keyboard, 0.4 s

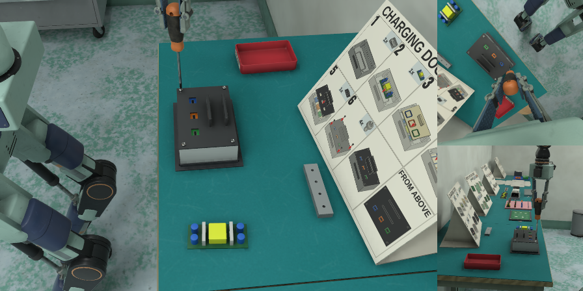R -87 444 748, 0 100 -1, -93 1 35, 31. Base. Camera 687, 0 74 68, 100 0 0

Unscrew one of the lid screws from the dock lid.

> a1 f10 w1 e14 x30
